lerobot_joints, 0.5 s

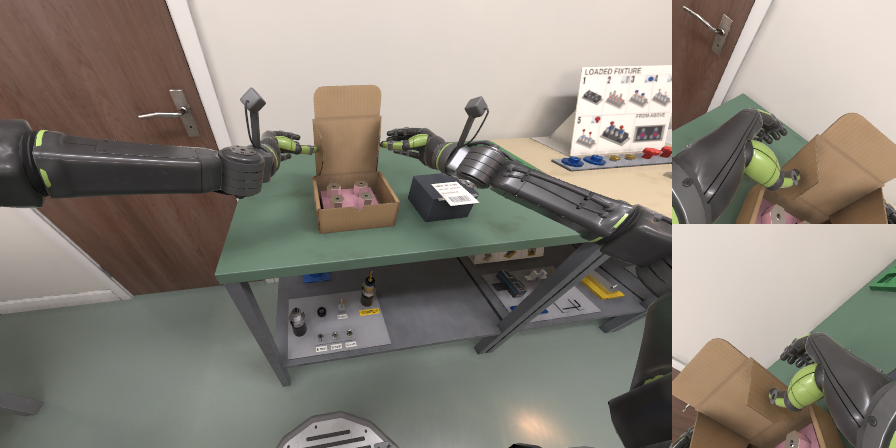R joints 86 62 -80 100 38 -20 135, 641 -219 1019, 51 85 -15, 86 -52 0, 50, tips 16 18 124, 21 82 126, 4 84 125, -13 85 121, -27 86 109. L joints 119 25 -119 100 -157 45 4, 637 -8 1023, 54 -80 -27, -83 -56 -1, 58, tips 15 -11 124, 21 -84 125, 4 -84 125, -12 -84 122, -28 -88 109. Torso joints 256. Base. Head -8 41. Camera 105 -12 1232, 74 -10 -66, -14 -99 0
{"right_j1.pos": 85.7, "right_j2.pos": 62.3, "right_j3.pos": -80.4, "right_j4.pos": 99.7, "right_j5.pos": 38.4, "right_j6.pos": -20.1, "right_j7.pos": 135.4, "right_grip.pos": 52, "right_thumb_x.pos": 16.2, "right_thumb_y.pos": 18.4, "right_thumb_z.pos": 124.3, "right_index_x.pos": 20.7, "right_index_y.pos": 81.8, "right_index_z.pos": 125.7, "right_middle_x.pos": 4.1, "right_middle_y.pos": 84.1, "right_middle_z.pos": 125.4, "right_ring_x.pos": -12.6, "right_ring_y.pos": 84.9, "right_ring_z.pos": 121.3, "right_little_x.pos": -27.3, "right_little_y.pos": 86.0, "right_little_z.pos": 109.1, "left_j1.pos": 119.1, "left_j2.pos": 24.9, "left_j3.pos": -119.3, "left_j4.pos": 100.0, "left_j5.pos": -156.9, "left_j6.pos": 45.0, "left_j7.pos": 4.4, "left_grip.pos": 60, "left_thumb_x.pos": 14.6, "left_thumb_y.pos": -11.3, "left_thumb_z.pos": 124.2, "left_index_x.pos": 20.9, "left_index_y.pos": -83.7, "left_index_z.pos": 125.3, "left_middle_x.pos": 4.0, "left_middle_y.pos": -84.1, "left_middle_z.pos": 125.2, "left_ring_x.pos": -12.3, "left_ring_y.pos": -84.3, "left_ring_z.pos": 121.6, "left_little_x.pos": -27.5, "left_little_y.pos": -88.3, "left_little_z.pos": 108.9, "t1.pos": 255.8, "forward.pos": 0.0, "left.pos": 0.0, "turn_left.pos": 0.0, "pan.pos": -7.8, "tilt.pos": 41.3}

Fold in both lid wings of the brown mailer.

{"right_j1.pos": 109.9, "right_j2.pos": 58.0, "right_j3.pos": -114.4, "right_j4.pos": 92.3, "right_j5.pos": 69.9, "right_j6.pos": 1.0, "right_j7.pos": 115.2, "right_grip.pos": 61, "right_thumb_x.pos": 13.9, "right_thumb_y.pos": 6.4, "right_thumb_z.pos": 124.1, "right_index_x.pos": 20.7, "right_index_y.pos": 81.0, "right_index_z.pos": 125.4, "right_middle_x.pos": 4.1, "right_middle_y.pos": 80.8, "right_middle_z.pos": 125.1, "right_ring_x.pos": -12.7, "right_ring_y.pos": 80.9, "right_ring_z.pos": 121.3, "right_little_x.pos": -27.3, "right_little_y.pos": 83.3, "right_little_z.pos": 109.2, "left_j1.pos": 115.6, "left_j2.pos": 27.6, "left_j3.pos": -116.4, "left_j4.pos": 95.7, "left_j5.pos": -158.5, "left_j6.pos": 31.2, "left_j7.pos": -2.0, "left_grip.pos": 47, "left_thumb_x.pos": 15.1, "left_thumb_y.pos": -12.6, "left_thumb_z.pos": 124.0, "left_index_x.pos": 20.9, "left_index_y.pos": -80.0, "left_index_z.pos": 125.3, "left_middle_x.pos": 4.1, "left_middle_y.pos": -80.3, "left_middle_z.pos": 125.2, "left_ring_x.pos": -12.3, "left_ring_y.pos": -80.7, "left_ring_z.pos": 121.6, "left_little_x.pos": -27.5, "left_little_y.pos": -82.8, "left_little_z.pos": 109.0, "t1.pos": 256.2, "forward.pos": 0.0, "left.pos": -0.1, "turn_left.pos": 0.0, "pan.pos": -7.8, "tilt.pos": 41.3}
